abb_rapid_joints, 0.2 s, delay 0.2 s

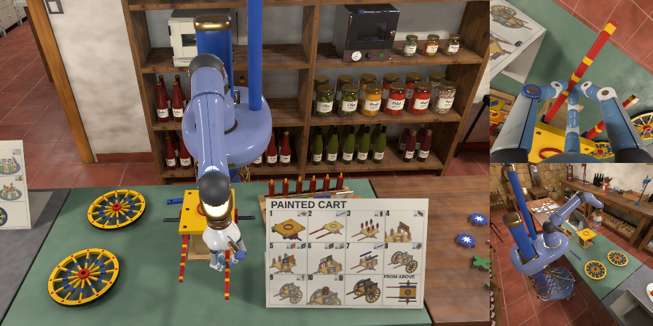R joints -1 55 3 69 0 55 93, 649 40 141, 2 4 -100, 0 -100 -4, 5, tips 0 -14 146, 5 7 143, -5 7 144. Torso joints 595. Base. Camera 1284 90 937, -80 1 -60, 3 100 -2
MoveAbsJ [-1.1,54.5,3.1,69.0,0.0,55.4,92.6], vmax, fine, tool0;
g_MoveTo 4.7;
Set_thumb [0.0,-14.3,146.0];
Set_index [4.9,6.7,143.5];
Set_middle [-5.0,6.7,144.1];
Set_torso [594.8];
Set_base [0.0,0.0,0.0];

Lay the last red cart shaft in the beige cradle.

MoveAbsJ [-0.7,54.0,3.4,71.0,0.3,53.9,92.2], vmax, fine, tool0;
g_MoveTo 23.1;
Set_thumb [0.0,12.9,128.8];
Set_index [-19.7,-11.6,121.0];
Set_middle [19.6,-11.5,120.5];
Set_base [0.1,0.0,0.0];
